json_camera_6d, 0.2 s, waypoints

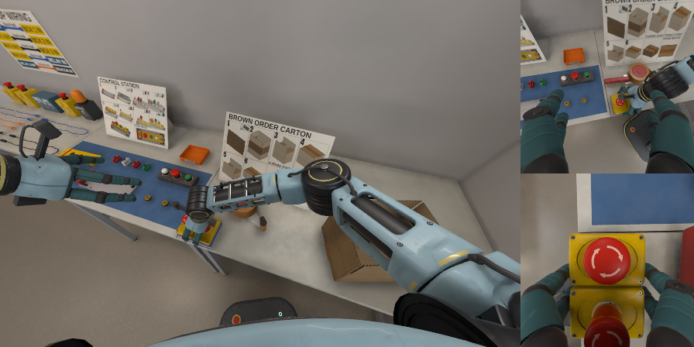R -217 191 619, -29 54 79, 31 -73 61, 86, tips 19 -51 131, 19 51 131, -19 51 131, -19 -52 132. L -326 10 383, 32 6 95, 87 37 -32, 112, tips 18 66 131, 19 -66 131, -19 -66 131, -19 66 131. Base. Head -6 50. Camera 1485, 0 -64 -77
{"right": {"position": [-0.217, 0.191, 0.619], "rotation": [-0.904, -0.424, -0.047, 0.310, -0.730, 0.609], "gripper": 0.086, "thumb": [0.019, -0.051, 0.131], "index": [0.019, 0.051, 0.131], "middle": [-0.019, 0.051, 0.131], "ring": [-0.019, -0.052, 0.132]}, "left": {"position": [-0.326, 0.010, 0.383], "rotation": [0.368, -0.928, -0.066, 0.874, 0.369, -0.315], "gripper": 0.112, "thumb": [0.018, 0.066, 0.131], "index": [0.019, -0.066, 0.131], "middle": [-0.019, -0.066, 0.131], "ring": [-0.019, 0.066, 0.131]}, "base": [0.000, 0.000, 0.000], "head": [-0.105, 0.872]}

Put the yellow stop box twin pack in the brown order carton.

{"right": {"position": [-0.217, 0.189, 0.616], "rotation": [-0.904, -0.424, -0.047, 0.310, -0.730, 0.609], "gripper": 0.070, "thumb": [0.019, -0.010, 0.125], "index": [0.019, -0.006, 0.118], "middle": [-0.019, -0.007, 0.117], "ring": [-0.019, 0.007, 0.117]}, "left": {"position": [-0.326, 0.011, 0.383], "rotation": [0.369, -0.927, -0.066, 0.874, 0.370, -0.316], "gripper": 0.112, "thumb": [0.018, 0.065, 0.131], "index": [0.019, -0.066, 0.131], "middle": [-0.019, -0.066, 0.131], "ring": [-0.019, 0.065, 0.131]}, "base": [0.000, 0.000, 0.000], "head": [-0.104, 0.871]}
